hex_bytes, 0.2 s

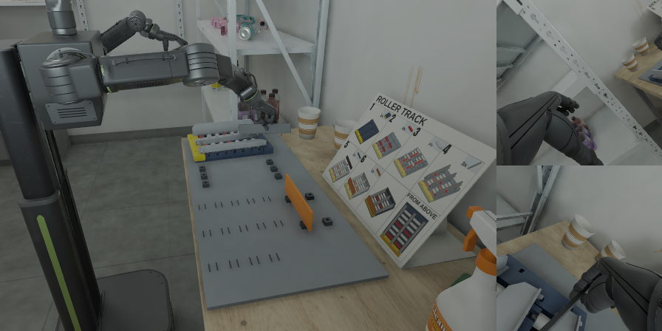R 63 455 1174, -1 100 0, 98 1 22, 0, tips -2 41 99, 17 32 100, 7 47 105, -8 36 47, -18 35 42. L -301 261 1518, 30 95 9, -91 31 -27, 81, tips 13 10 103, 18 -89 104, 3 -90 105, -11 -90 102, -24 -88 86. Base. Camera 541, 0 46 89, 100 0 0

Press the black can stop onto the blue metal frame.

7B88066E3800800800FFF800800800800800800800800800800800800800800800800800800800800800000800800800800800800800800800800800800800800800800800800
